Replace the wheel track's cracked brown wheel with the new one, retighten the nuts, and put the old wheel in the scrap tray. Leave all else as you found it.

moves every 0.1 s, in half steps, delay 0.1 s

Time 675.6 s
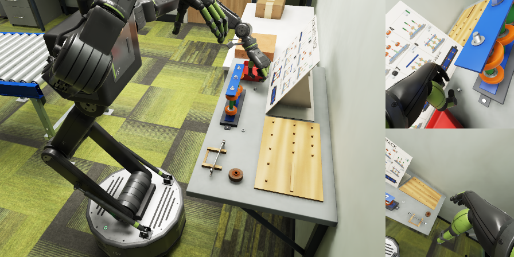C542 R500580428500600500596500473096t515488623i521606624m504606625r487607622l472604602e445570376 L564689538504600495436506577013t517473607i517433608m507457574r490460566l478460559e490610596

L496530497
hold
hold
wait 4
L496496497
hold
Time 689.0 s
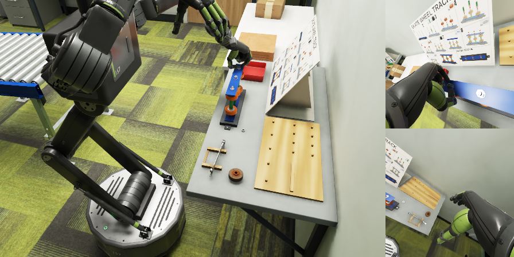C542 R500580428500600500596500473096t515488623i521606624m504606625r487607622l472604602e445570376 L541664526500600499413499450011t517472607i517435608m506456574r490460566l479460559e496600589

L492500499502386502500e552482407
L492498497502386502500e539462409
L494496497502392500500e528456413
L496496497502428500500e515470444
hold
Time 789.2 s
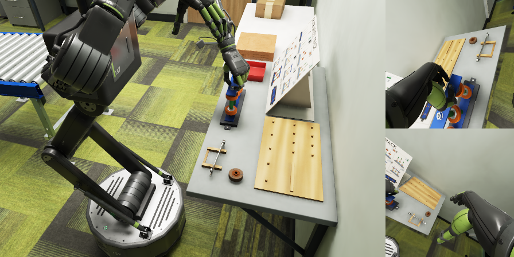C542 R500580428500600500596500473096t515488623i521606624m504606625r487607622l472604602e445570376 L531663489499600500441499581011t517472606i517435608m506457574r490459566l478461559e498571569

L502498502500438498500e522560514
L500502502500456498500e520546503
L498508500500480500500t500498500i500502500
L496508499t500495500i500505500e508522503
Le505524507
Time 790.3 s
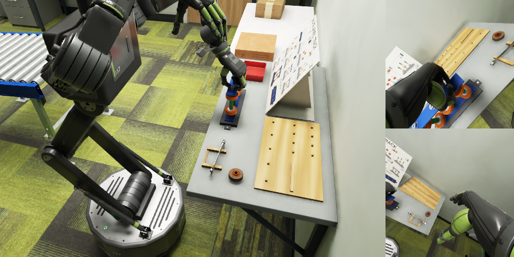C542 R500580428500600500596500473096t515488623i521606624m504606625r487607622l472604602e445570376 L532664489499600500416499554003t518467606i519442607m506457573r490459565l479461558e503586573

L498498500500520498500t501493497i501507497m500500497r500500497e495510515
L498500500500550500500m500500497r500500497l501500498
L498500500500566502500m500500497l500500498
L498500500500566500500m500500497r500500497l500500498
L498500498498560498500t500494497m500500497l500500498
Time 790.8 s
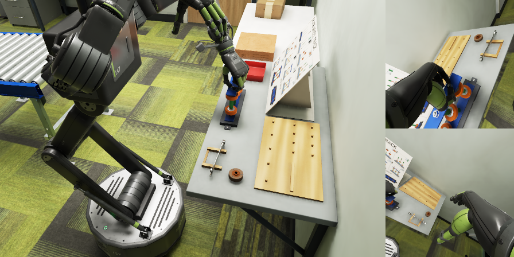C542 R500580428500600500596500473096t515488623i521606624m504606625r487607622l472604602e445570376 L531664489499600501440499580002t518466606i518442607m507456568r490460561l479460555e501587577

L498500498498556500500e505534509
L499500496500556500500m500500497r500499498l500499498e510560514
L498500498500562500500e513572508
L498500498500572500500
L496500497500578500500m500499499r500499498l500499499
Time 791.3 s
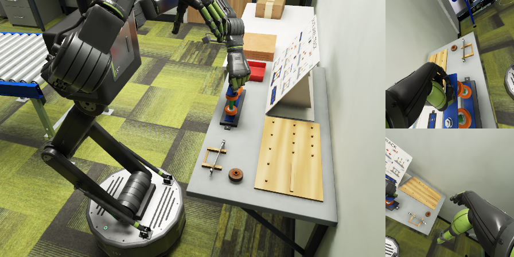C542 R500580429500600500596500473096t515488623i521606624m504606625r487607622l472604602e445570376 L531664488500600500492500600002t518466606i518442607m507456564r490459557l478459552e502597579

L496500497500590500500
L497502495500602500500e535530433
L495502495500608502500
L494500497500610502500
L494502497500610500500e531512398
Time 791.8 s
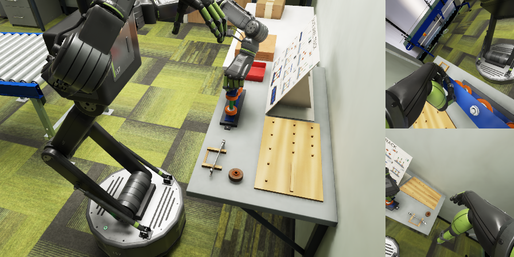C542 R500580428500600500596500473096t515488623i521606624m504606625r487607622l472604602e445570376 L531664488500600500573500569002t519466606i518442607m507456563r490458556l478458551e510607566

L492502497502610500500
L492502499502610500500e514498403
L494500499502612500500t495493497i502508496r499499500e506492412
L492500497502612498500e503478417
L493498495502604498500t496495498i501506497r500499500e497462435
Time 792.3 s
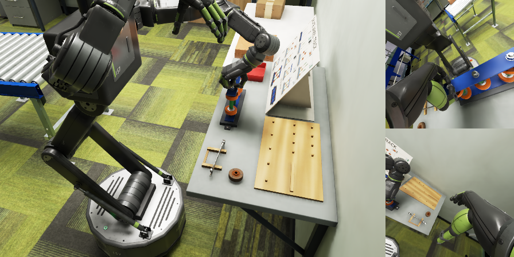C542 R500580429500600500596500473096t515488623i521606624m504606625r487607622l472604602e445570376 L530665489500600499597500474001t522466605i519443607m507456563r490458556l478458551e515607542

L493498493502570500500t498499499i500502499r501500500e498474453
Lt499502500i499499500e498490475
Lt499505501i499496500r500501500
Lt498507501i499494500
Lt496508502i499492500m500501505r499500503l500500502
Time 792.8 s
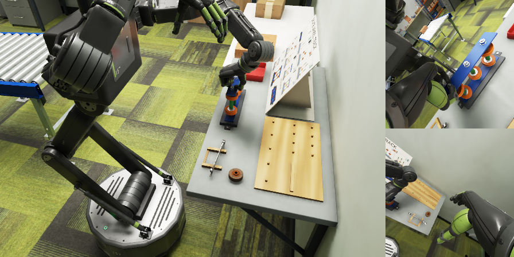C542 R500580428500600500596500473096t515488623i521606624m504606625r487607622l472604602e445570376 L530665488499600499579500438004t524467605i518440608m507456563r490458556l478458551e515602534

Lt495506501i500495500m500501507r500501504l501502505
Lt496501500i500498500m500501507r500503505l500501503
Lt497498500m500500506r500501505l501502505
L500492502r500500504l500501504
L498484502m500500503r500499503
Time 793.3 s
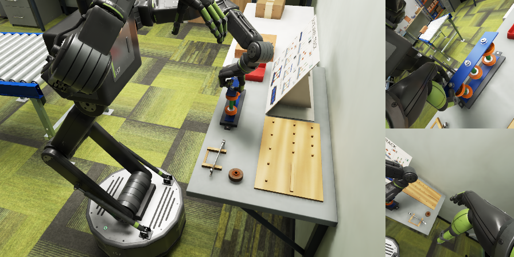C542 R500580428500600500596500473096t515488623i521606624m504606625r487607622l472604602e445570376 L530665488499600500579500438011t518472606i518435607m507457572r490460563l479460557e515602533

L498474502r500500502l500500502
L498470502r500500502e496478499
L498478500
L498490500
hold
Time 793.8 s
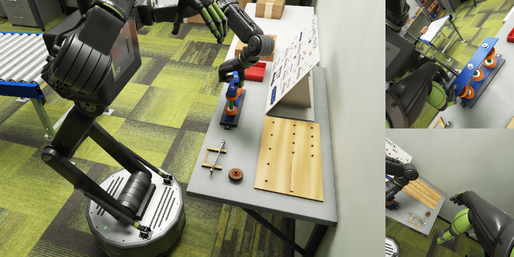C542 R500580428500600500596500473096t515488623i521606624m504606625r487607622l472604602e445570376 L530659488500600500579500438010t518471607i518435607m507457574r490460566l478461559e514598533

hold
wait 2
B500497500
B500488500
B500476500
B499463500
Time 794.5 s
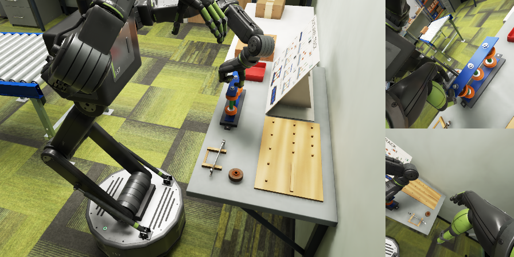C542 R500580428500600500596500473096t515488623i521606624m504606625r487607622l472604602e445570374 L529659487499600500579500438010t517471607i518435607m507457574r490460566l478461559e514598531

B499453500
B499448500
B499447501
B499451501
B499459500
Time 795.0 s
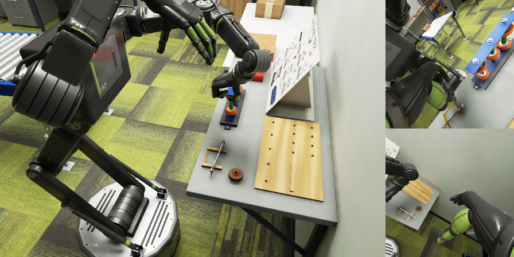C542 R492580402500600501596500473096t515488623i521606624m504606625r487607622l472604602e438570351 L522659462500600500579501438010t517471607i518435607m507457574r490460566l478461559e507598508

B500470500
B500483500
hold
hold
hold
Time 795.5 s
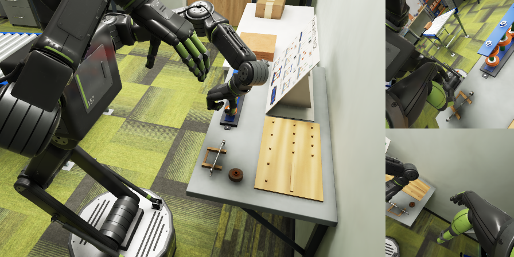C542 R488580389500600501596500473096t515488623i521606624m504606625r487607622l472604602e434569338 L518659449500600500579501438010t517471607i518435607m507457574r490460566l478461559e503598495

hold
hold
hold
hold
hold
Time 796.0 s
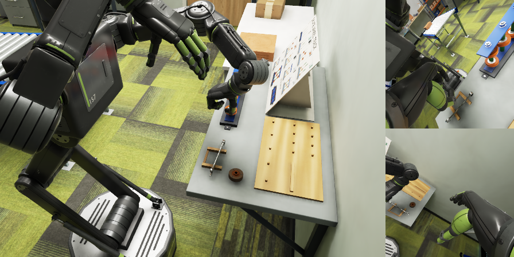C542 R488580389500600500596500473096t515488623i521606624m504606625r487607622l472604602e434570338 L518659449500600500579500438010t517471607i518435607m507457574r490460566l478461559e503598495

hold
Lt500501501i499499502
Lt501506508i499492510m499499510
Lt501520516i500477517m498489531
Lt499531516i502467514m499460547
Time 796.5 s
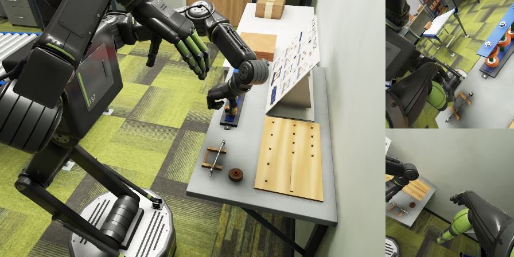C542 R489580390500600500596500473096t515488623i521606624m504606625r487607622l472604602e434570338 L518659449499600500579500438013t518473609i517432611m506457576r490460566l478461559e503598495

Lt499532508i505473506m500447539
Lt498522501i506484499m502454518
Lt498511499i505493499m501471503
hold
hold
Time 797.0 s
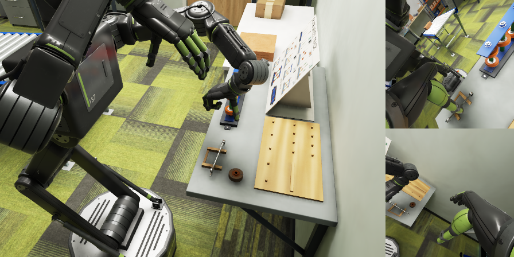C542 R489580390500600500596500473096t515488623i521606624m504606625r487607622l472604602e434570338 L518659449499600500579500438096t516511623i523396624m506400626r490460566l478461559e503598495

Lm500498500
hold
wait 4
L497500495500458500500t500490501i500508501m500506499
L496502489500414500500t500484501i500515501m500512500e504514527
L496504487500398500500t500485501i500514501m500512500e501508545
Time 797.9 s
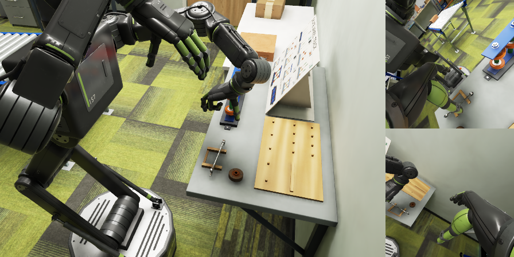C542 R488580389500600500596500473096t515488623i521606624m504606625r487607622l472604602e434570338 L518659448500600500590500456093t515506624i524399625m506397625r490460566l478461559e503599496

L496504487498398500500t499488500i500512500m500513500e501506557
L494504487498396500500t499486500i500512500m500512500e496502570
L494504485498396500500t500486500i500511500m500512500e491500578
L495506483500396500500t500487500i500512500m500512500e485496581
L495510483500396500500t500490500i500512500m500512500e481490576
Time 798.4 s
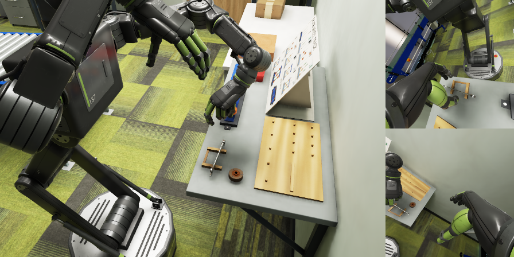C542 R489580390500600500596500473096t515488623i521606624m504606625r487607622l472604602e434570338 L517661444500600500588499548050t515484624i524420626m506417625r490460566l478461559e502599512

L495512483498398500500t500491500i500512500m500512500e478482569
L497512483498398500500t500493500i500506500m500511500e476472559
L496510485498404498500t500497500i500505500m500505500e478458537
L496510487498410498500t500501500i500502500m501500500e478434513
L496506489496430499500t501492498i499506499m500504499r500500499l501500499e482428489
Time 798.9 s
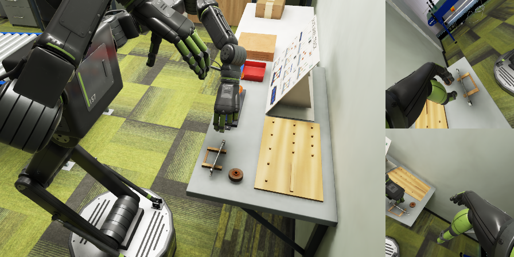C542 R489580390500600500596500473096t515488623i521606624m504606625r487607622l472604602e434570338 L517665440500600501514499599025t515473625i524433626m506433625r490460566l478461559e497593527

L495502491496456499500t500498500i500502500m500501500r500501500l501500500e487442478
L497504495500474498500t501491498i500504499m500505499r500500499l500500499
L497504495500478498500t500502500i500498500m500500501r500500501l500500501
L498502498500478500500t500503500i500498500
L498502498500478500500m500499500e489456458
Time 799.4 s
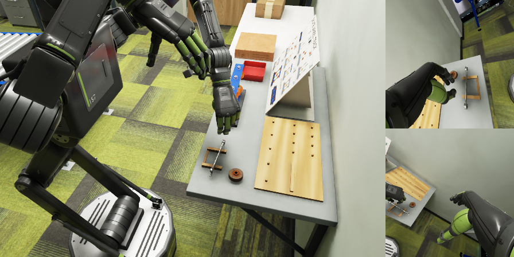C542 R489580390500600500596500473096t515488623i521606624m504606625r487607622l472604602e434570338 L517667438500600500478500598017t516468623i523437625m506435625r490460566l479461559e493577522

L498504498500478500500t500502501e492468464
L496504497500478500500e496484477
L496504497500478500500e500496488
L495506495502470500500e512526514
L495510493500454500500
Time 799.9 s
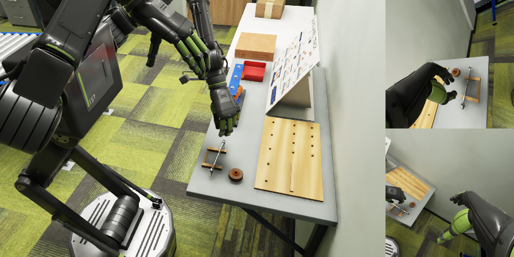C542 R489580390500600500596500473096t515488623i521606624m504606625r487607622l472604602e434570338 L516668437500600501458499591022t515472624i523435625m506435625r490460566l479461560e491570514

L501512492498442498500
L502512490498434498500e524548490
L498516489500418500500e524534453
L496524487500414500500e526532431
L496538489498440498500e522538439
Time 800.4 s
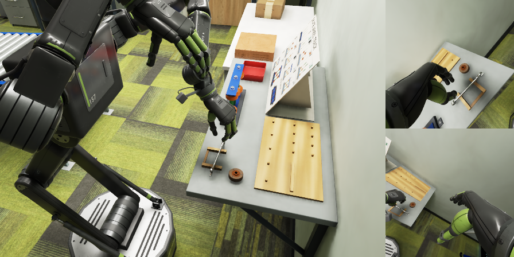C542 R489580390500600500596500473096t515488623i521606624m504606625r487607622l472604602e434570338 L516673435500600500413500549022t515472624i524435625m506435625r490460566l479461560e498583514

L495554493499472496500e519546461
L496564499e517568483
L498560502500498498500e515570496
L500536502e507540495
L498510502
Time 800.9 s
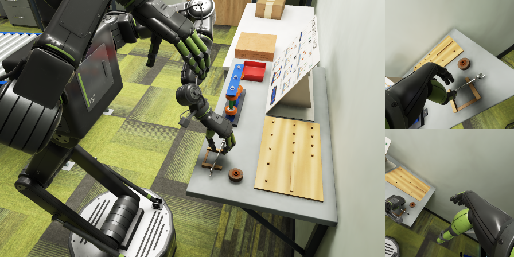C542 R489580390500600500596500473096t515488623i521606624m504606625r487607622l472604602e434570338 L516687433502600500405502531022t515472624i524435625m506435625r490460566l479461560e503598505

hold
hold
hold
L500502502t500498500
L499514506t500495499i500501500m500501500r500500499l500500499
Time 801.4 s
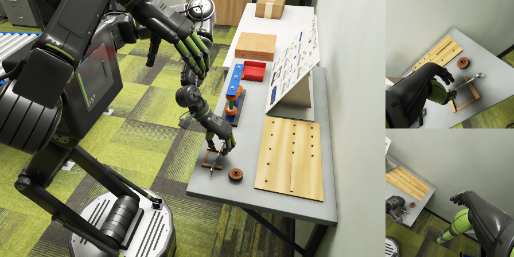C542 R489580390500600500596500473096t515488623i521606624m504606625r487607622l472604602e434570338 L516688433502600500405502531022t515472624i524435625m506435625r490460566l479461560e503599505

L497524508t501482495i499508498m500508498r500500497l500500498
L497526506t500494498i500502499m500502499r500500499l500500499
L497520504t502484494i499508497m500508497r500500498l500500499e503524507
L498510502t500503501i500499500m500500501r500500501l500500501e501522504
L498502502t500502501i500500501m500501500r500500499l500500499e501508506
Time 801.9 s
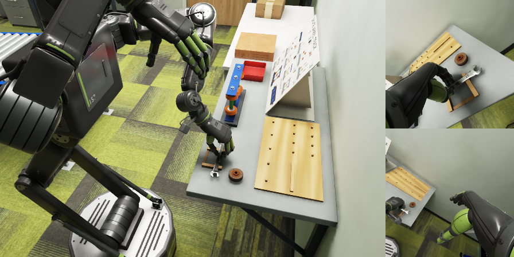C542 R489580390500600500596500473096t515488623i521606624m504606625r487607622l472604602e434570338 L516694434502600500405502531000t516456620i523442623m506441623r490460564l479461558e503604506

Lt499504502i500499501m500500501r500499499
Lt500500501i500502500m500502500r500500497l501500497
Lt500496499i500503499m500503499r500500497
Lt500501501i500501500m500501500r500500497
Lt500501501l500499499
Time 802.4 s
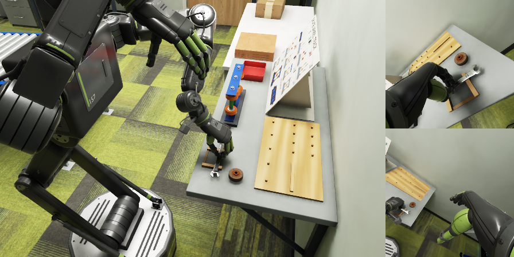C542 R489580390500600500596500473096t515488623i521606624m504606625r487607622l472604602e434570338 L516694434502600500405502531001t516458622i523442624m506442624r490460562l479461556e503605506

Lr499499498l500499499
L498498500t500501500
L500492500500500502500t500504501i500498501m500498501r500500501
L502484500501500506500t499511502i501494501m500493501r500500503l500500502
L506482501507500519500t499514502i501491501m500490501r500500504l500500503
